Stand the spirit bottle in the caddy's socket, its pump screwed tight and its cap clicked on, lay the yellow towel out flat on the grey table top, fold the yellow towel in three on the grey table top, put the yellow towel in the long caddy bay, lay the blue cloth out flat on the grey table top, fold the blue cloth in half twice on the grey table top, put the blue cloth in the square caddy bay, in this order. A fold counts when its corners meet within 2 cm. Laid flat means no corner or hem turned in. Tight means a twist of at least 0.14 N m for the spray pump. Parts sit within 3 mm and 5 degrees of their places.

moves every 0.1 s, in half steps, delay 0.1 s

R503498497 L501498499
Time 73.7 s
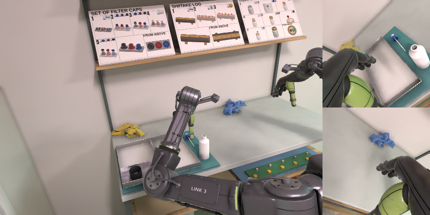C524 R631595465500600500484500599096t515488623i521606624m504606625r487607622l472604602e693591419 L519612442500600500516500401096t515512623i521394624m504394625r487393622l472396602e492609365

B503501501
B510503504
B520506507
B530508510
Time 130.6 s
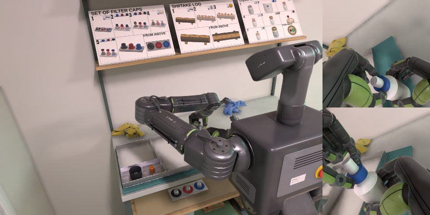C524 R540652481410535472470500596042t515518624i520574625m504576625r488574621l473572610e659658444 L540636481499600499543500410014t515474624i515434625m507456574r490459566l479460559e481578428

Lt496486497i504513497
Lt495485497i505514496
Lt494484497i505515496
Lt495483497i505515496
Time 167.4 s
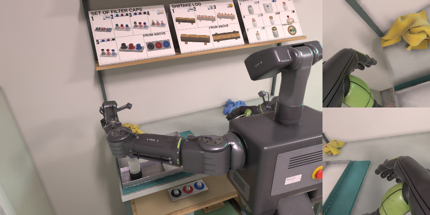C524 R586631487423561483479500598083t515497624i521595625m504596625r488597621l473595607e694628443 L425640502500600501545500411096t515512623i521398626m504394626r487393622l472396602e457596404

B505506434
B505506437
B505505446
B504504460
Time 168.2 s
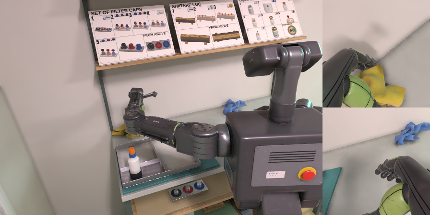C524 R610631487421561503504500600083t515497624i521595625m504596625r488597621l473595607e704628414 L457640541500600500521500402096t515512623i521398626m504394626r487393622l472396602e465596441

hold
hold
hold
hold
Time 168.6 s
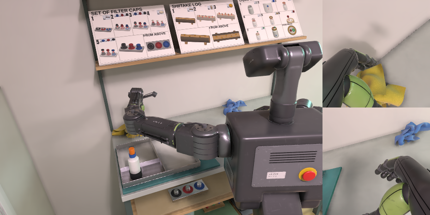C524 R610631487421561503504500600083t515497624i521595625m504596625r488597621l473595607e704628415 L457640541500600500521500402096t515512623i521398626m504394626r487393622l472396602e465596441

hold
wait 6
Li501496499r500513502l500503502
Li502496499m501500500r501546492l502527507
Li503496499m502500500r502561468l506556494
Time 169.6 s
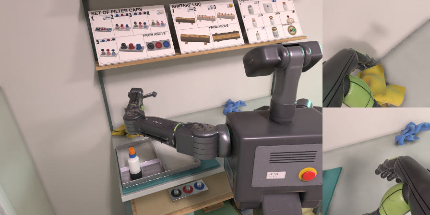C524 R610631486421561503504500600083t515497624i521595625m504596625r488597621l473595607e704628415 L457640541500600500521500402096t515512623i521398625m504394626r487396622l472396603e465596441

Lr502548450l507560466
Lr501520455l504535454
Lr501503476l501508466
Ll500499488
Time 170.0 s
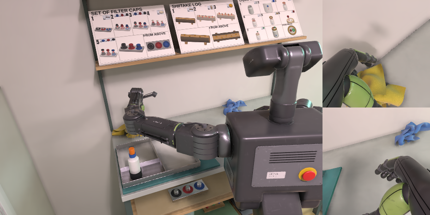C524 R610631486421561503504500600083t515497624i521595625m504596625r488597621l473595607e704628415 L457640541500600500521500402096t515512623i524394624m506394626r490460575l479463575e465596441

Ll501500498
Lr500500499l501500498
Ll500499497
L501500499500502500500t500493502i500505501m500505500
L503510497500510500500
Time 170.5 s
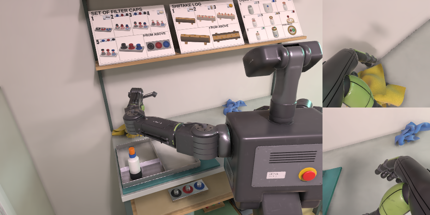C524 R610631486421561503504500600083t515497624i521595625m504596625r488597621l473595607e704628415 L457640541500600500521500402096t515512623i524395624m506394626r490460566l479461560e465596441

L503522497500518500500t500486501i500512500m500511499
L500534497501526501500t500488500m500511500
L500544497501530501500t500490499i500505498m500512500
L501550496500532500500t500490499i500509499m500512500
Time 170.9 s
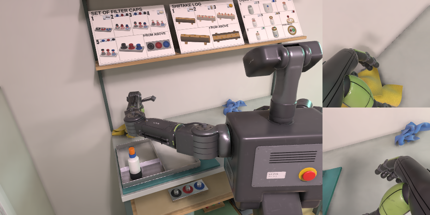C524 R610631486421561503504500600083t515497624i521595625m504596625r488597621l473595607e704628415 L457647541500600500506500400075t515497625i524408626m506407625r490460566l478461560e466598441

L501550496500530500500t500486500i500513500m500512500
L500554497500522500500t500486500i500513500m500512500
L496554499500512500500t500489500i500512500m500512500
L493546498t500498500i500502500m500502500
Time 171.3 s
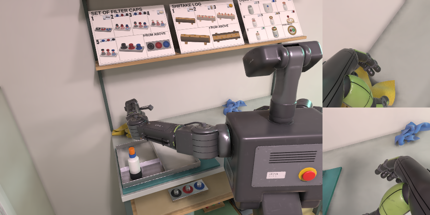C524 R610631487421561503504500600083t515497624i521595625m504596625r488597621l473595607e704628415 L457659540500600500487500401045t515482624i524422625m506422625r490460566l478461560e468604443

L490532498t500503500i500501500m500501500
L494516497t500498500i500504500m500504500
Li500505500m500505500
hold
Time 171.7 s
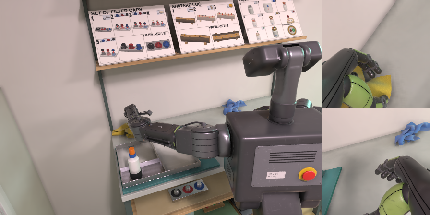C524 R610631487421561503504500600083t515497624i521595625m504596625r488597621l473595607e704628415 L455665540500600500486500401038t515480624i524427625m506427625r490460566l478461560e471608445

Lt501489498i499505499m500505498r500500499l501500499
Lt500501500i500501500m500501500l501500500
Lt500498500i500502500m500502500l500500499
L503494497t500495500i500503500m500503500r500500497l500500498
